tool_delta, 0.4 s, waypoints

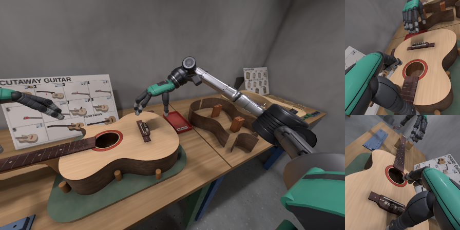R -62 241 386, -21 97 -12, -91 -24 -35, 96, tips 15 -12 123, 21 106 124, 4 106 125, -13 107 122, -28 104 102. L -327 200 213, 27 96 7, -50 20 -84, 96, tips 15 12 123, 21 -106 124, 4 -106 125, -13 -107 122, -28 -104 102. Base. Camera 1302, 3 54 84, 100 -6 0

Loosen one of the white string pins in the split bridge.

R502526504499499488500 L500500500 B500500500
